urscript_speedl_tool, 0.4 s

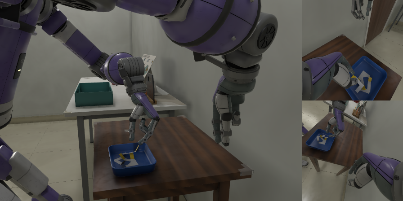R 153 191 462, -3 97 -25, 10 25 96, 19, tips 14 33 125, 24 61 125, 4 73 125, -10 40 66. L -43 269 648, -39 87 -30, -92 -35 17, 4, tips 15 -34 124, 15 -62 125, 7 -44 67, -10 -42 61. Base. Camera 331, 0 23 97, 100 0 0

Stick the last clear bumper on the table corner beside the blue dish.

speedl(in_tool([0.000, 0.000, 0.000, 0.00, 0.00, 0.00]), a=5) # right
rq_move(204) # right
set_thumb([0.000, 0.000, 0.000]) # right
set_index([0.000, 0.000, 0.000]) # right
set_middle([0.000, 0.000, 0.000]) # right
set_ring([0.000, 0.000, 0.000]) # right
speedl(in_tool([0.004, 0.003, -0.009, 0.00, 0.00, 0.00]), a=5) # left
rq_move(238) # left
set_thumb([0.000, 0.004, 0.001]) # left
set_index([0.000, 0.000, 0.000]) # left
set_middle([-0.002, 0.001, 0.013]) # left
set_ring([0.000, 0.002, 0.007]) # left
set_base([0.000, 0.000, 0.000])
